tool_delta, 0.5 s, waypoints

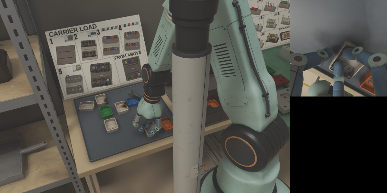R -11 721 623, -14 99 -6, 92 15 38, 17, tips 0 -18 147, 14 8 146, -13 8 146. Base. Camera 744, -2 67 75, 100 2 0

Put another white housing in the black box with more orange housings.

R500499502500500500492t500509499i496498500m503497500 B500500500
